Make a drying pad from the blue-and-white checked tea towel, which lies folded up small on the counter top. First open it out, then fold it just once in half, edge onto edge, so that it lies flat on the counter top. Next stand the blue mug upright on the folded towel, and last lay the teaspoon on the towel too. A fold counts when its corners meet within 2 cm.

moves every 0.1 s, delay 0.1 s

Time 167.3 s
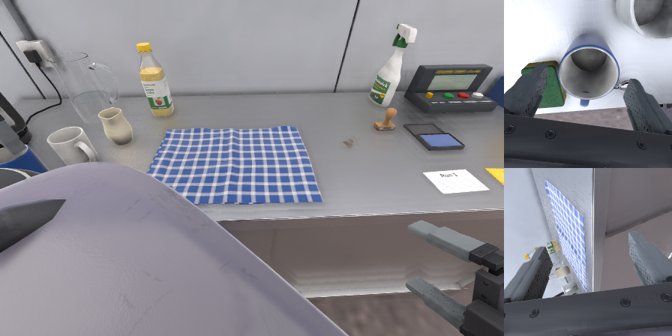C543 R558585288469547583516588456094e607574179 L355581350500600500596500473093e376525280 E542543

L500528500
L500524500
L500520500
L499515500
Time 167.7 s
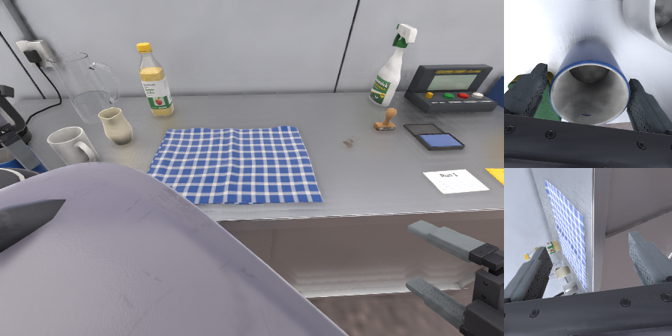C543 R558585288469547583516588456094e607574179 L355593350500600500596500473093e375529281 E542543

L500509500
L500503500
hold
L500499499499500500460
L500499500499500500460
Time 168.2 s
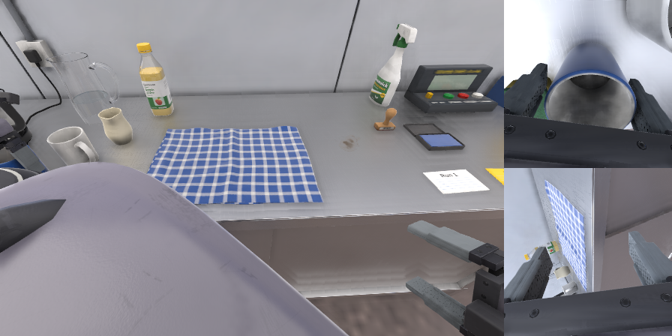C543 R558585288469547583516588456094e607574179 L355596350500600500596500473093e375530281 E542543

L500500500500500500460
hold
L499500499500500500460
L500500500500500500490
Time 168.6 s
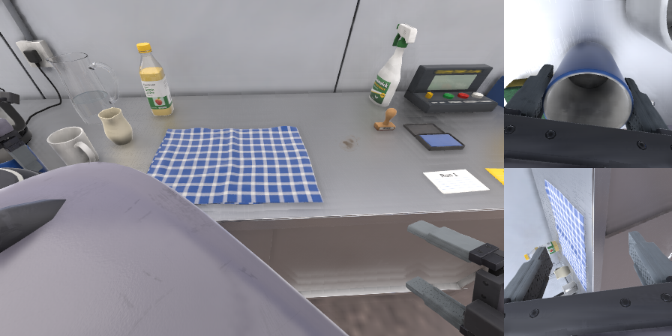C543 R558585288469547583516588456094e607574179 L355596350500600500596500473080e375530281 E542543

L500500500500500500490
L500500500500500500490
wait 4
L500487500
L500473500
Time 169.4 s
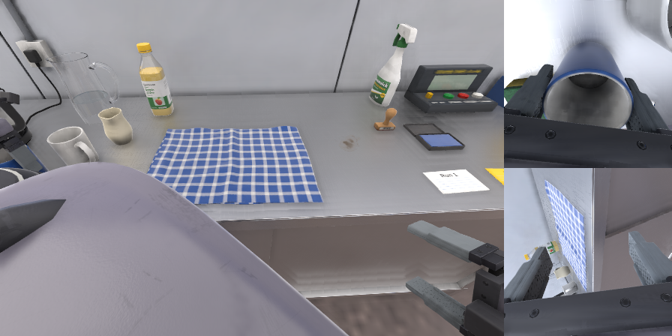C543 R558585288469547583516588456094e607574179 L355596350499600500596501473080e375530281 E542543

L501460500e502489497
L502452500500499499500e503487499
L505449500e504484500
L511451500e504484500
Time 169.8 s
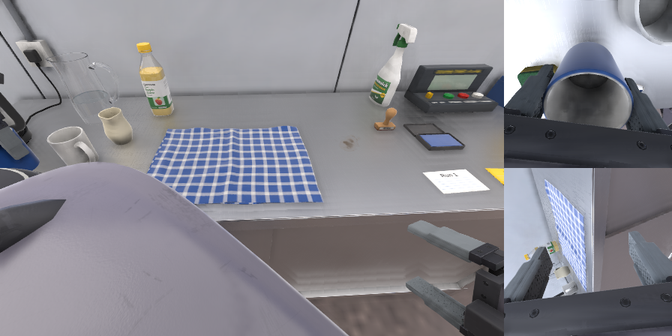C543 R558585288469547583516588456094e607574179 L355581350500600500596500473081e376525281 E542543

L525462499
L538474498
L547487498
L551494498
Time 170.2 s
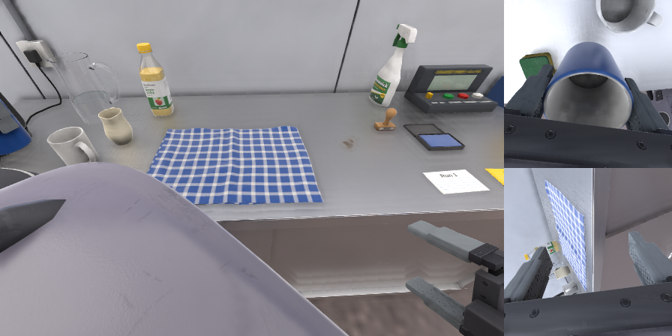C543 R558585288469547583516588456094e607574179 L364565349500600500596500474080e377520279 E542543

L553498498
L553499499
L553501502500501499500e501501508
L552502506500502499500
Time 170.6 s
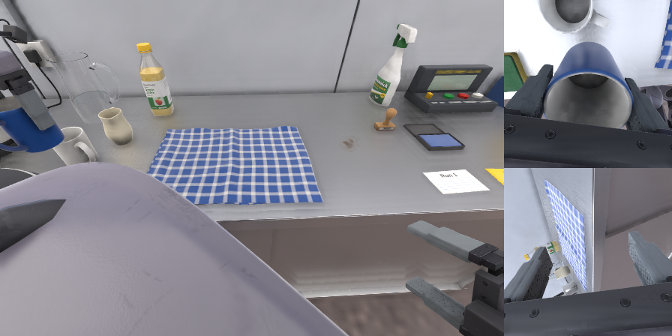C543 R558585288469547583516588456094e607574179 L386563348499600500596501474080e378517277 E542543

L552504509500503499500
R500500500 L552504510500503499500
L553505510500503499500
L552505511500503499500
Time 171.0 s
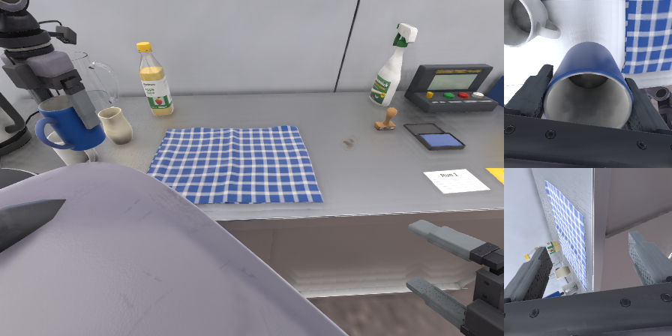C543 R558585288469547583516588456094e607574179 L407564351500600500595500470080e379517285 E542543

L551505511500503500500e508510537
L551504510500503500500
L551504510500503499500
L550505510
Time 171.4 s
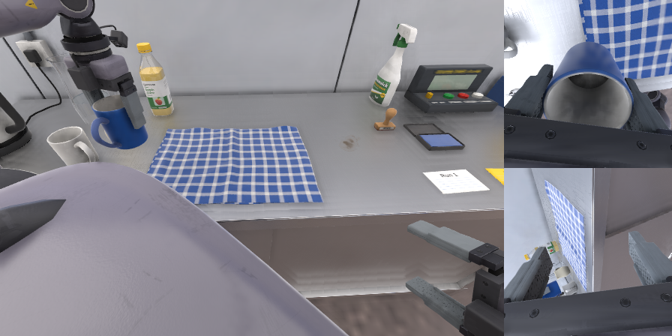C543 R558585288469547583516588456094e607574179 L429567355499600500594501466080e383521300 E542543

L550505510500502500500
L550506510499503500500
L546506509
L541507509e538545537
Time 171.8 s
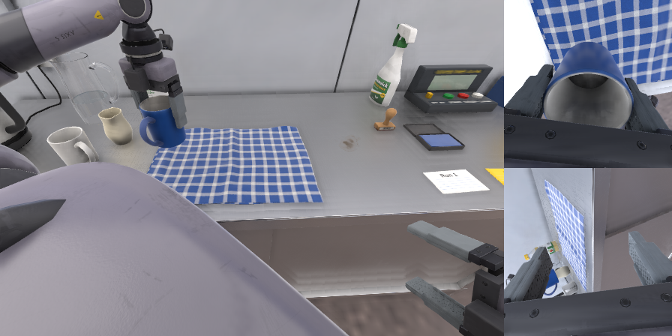C543 R558585288469547583516588456094e607574179 L450569359499600500593501463080e393534320 E542543

L541506509e537526529
L545507510e537512525
L549508511e541508524
L550508511e542504521
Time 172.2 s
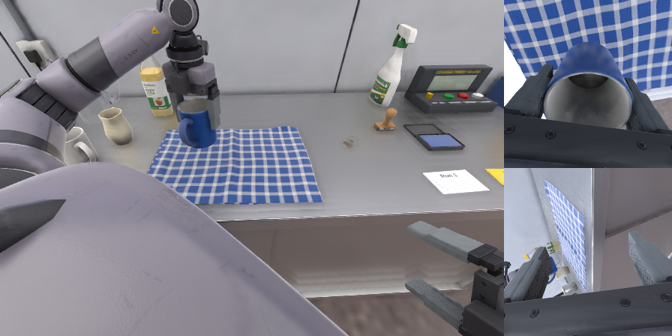C543 R558586288469547583516588456094e607574179 L468572363500600500593500462080e410548334 E542543

L550508510e542499518
L551509511e540492515
L550510511e538488512
L549510511e541489510
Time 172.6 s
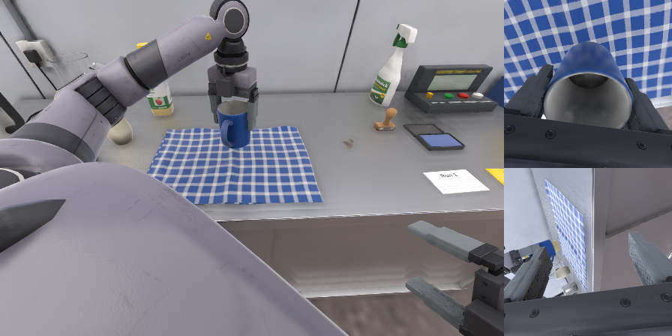C543 R558585288469547583516588456094e607574179 L489575368499600500593501462080e428548342 E542543

L545514510e540496507
L536521508
L523526506
L510527503
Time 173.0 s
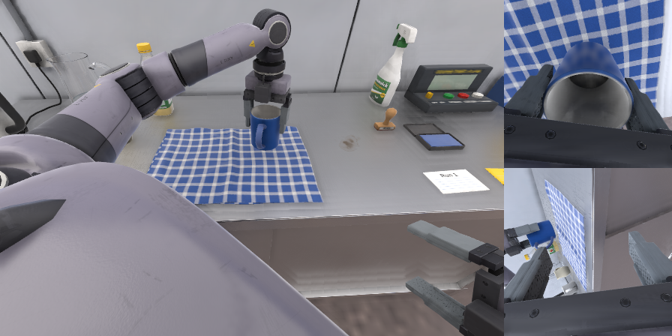C543 R558585288469547583516588456094e607574179 L508581372499600500593501462080e443546345 E542543

L502524501
L500519499
L500513499
hold
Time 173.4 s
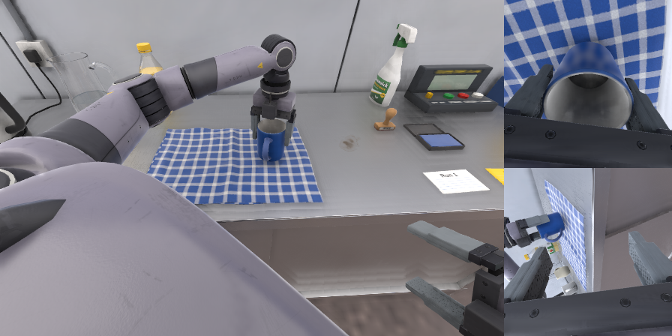C543 R558585288469547583516588456094e607574179 L511592372500600500592500462080e445550344 E542543

hold
hold
L500499500
L500501500
L500502500
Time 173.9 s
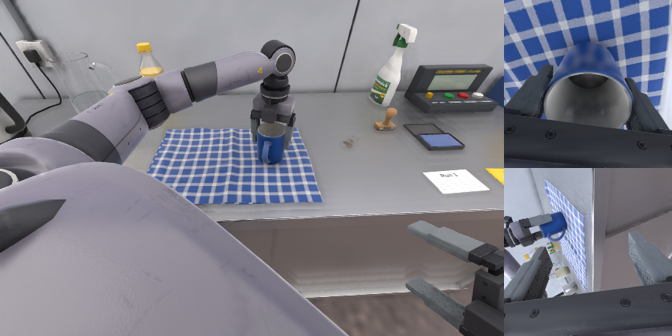C543 R558585288469547583516588456094e607574179 L511593372500600500592500462080e445550344 E542543

L500502500
L500499500
hold
hold
hold
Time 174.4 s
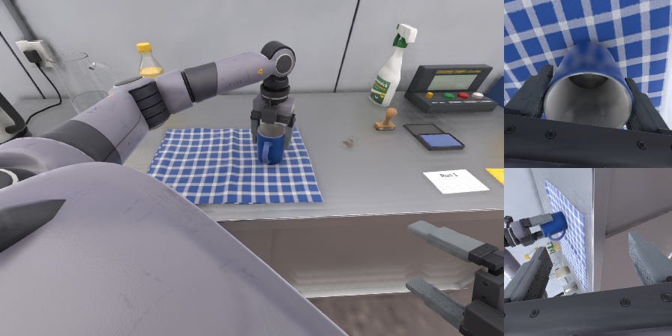C543 R558585288469547583516588456094e607574179 L511594372500600500593500462080e445550344 E542543

hold
hold
L500500500
hold
hold
L500501500
L500502500500500500514
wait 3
L499499500
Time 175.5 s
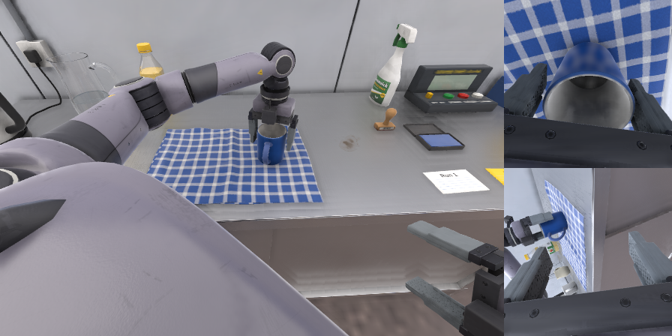C543 R558585288469547583516588456094e607574179 L511594372500600500593500462094e445551344 E542543

L499486500
L500472500
L500458499
L497452498500501500495e501473502
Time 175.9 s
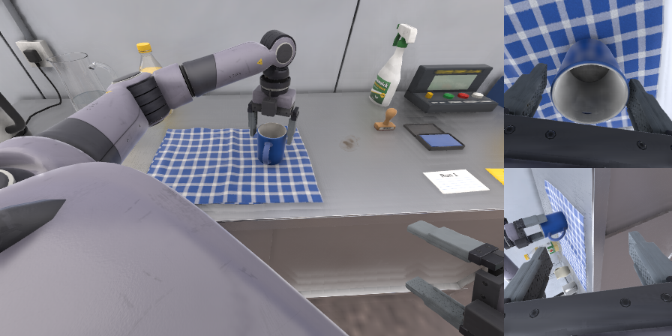C543 R558585288469547583516588456094e607574179 L510587372500600500593500462094e445549345 E542543

Re500500500 L483457494500504500500e485469500
L468467490500508500489e469475497
L456482485499511500500e456489493
L451492483499512500483
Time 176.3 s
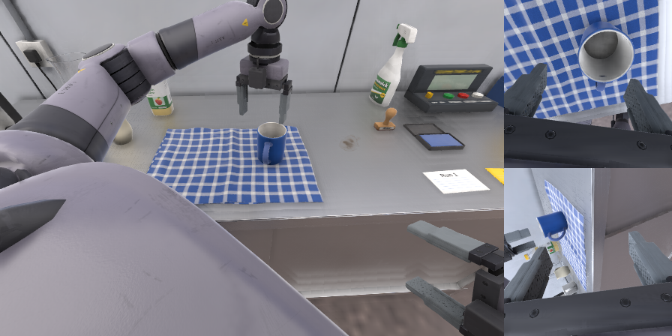C543 R558585288469547583516588456094e607574179 L501570369500600501589500455083e439538344 E542543

L450499483499512500500
L449500483500512500494
L448499483500512500500
L449500482499512500495
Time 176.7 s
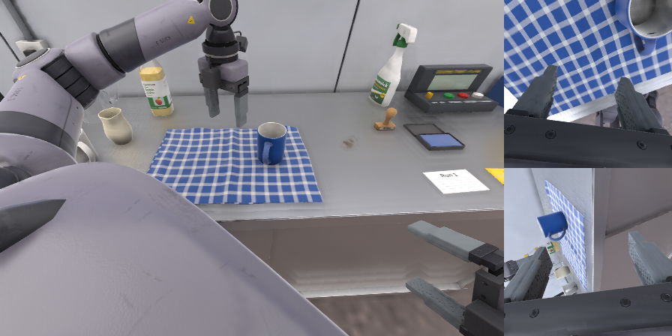C543 R558585288469547583516588456094e607574179 L480570362501600501580500440071e418538339 E542543

L448502483499513501500
L449503484500513501496
L448504484500514500500
L449505484500514500495
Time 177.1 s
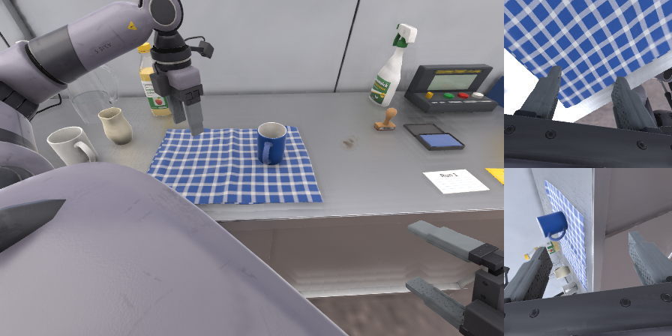C543 R558585288469547583516588456094e607574179 L458571355500600500567500426062e399539327 E542543

L448506484500514500500
L448506484499514501495e468503455
L449506484499514500500e473498451
L450506484500514500496e477491449
